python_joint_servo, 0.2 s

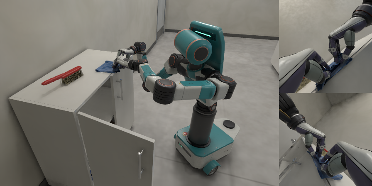R joints 40 32 58 133 79 -95 -11, 479 -405 825, 67 20 -72, 69 20 70, 0, tips 15 39 122, 22 54 121, 4 51 120, -12 48 119, -28 50 106. L joints 121 -5 -91 101 14 -46 87, 518 -365 824, 37 -62 -69, -35 59 -72, 0, tips 15 -38 123, 21 -54 121, 5 -51 120, -13 -48 119, -28 -55 107. Torso joints 58. Camera 909 731 1350, -38 -75 -54, -89 46 0
right.servo_j([0.696, 0.558, 1.013, 2.318, 1.377, -1.656, -0.193])
right.gripper.move(0.000)
right.move_thumb(0.015, 0.039, 0.122)
right.move_index(0.022, 0.054, 0.121)
right.move_middle(0.004, 0.051, 0.120)
right.move_ring(-0.012, 0.048, 0.119)
right.move_little(-0.028, 0.050, 0.106)
left.servo_j([2.111, -0.083, -1.580, 1.755, 0.244, -0.806, 1.513])
left.gripper.move(0.000)
left.move_thumb(0.015, -0.038, 0.123)
left.move_index(0.021, -0.054, 0.121)
left.move_middle(0.005, -0.051, 0.120)
left.move_ring(-0.013, -0.048, 0.119)
left.move_little(-0.028, -0.055, 0.107)
torso.move(0.058)

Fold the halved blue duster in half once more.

right.servo_j([0.700, 0.563, 1.005, 2.317, 1.371, -1.653, -0.186])
right.move_thumb(0.015, 0.040, 0.122)
right.move_middle(0.004, 0.050, 0.120)
right.move_little(-0.028, 0.051, 0.106)
left.servo_j([2.114, -0.085, -1.578, 1.751, 0.251, -0.809, 1.511])
left.move_thumb(0.015, -0.040, 0.122)
left.move_index(0.021, -0.053, 0.120)
left.move_middle(0.005, -0.050, 0.120)
left.move_ring(-0.013, -0.049, 0.119)
left.move_little(-0.028, -0.054, 0.107)
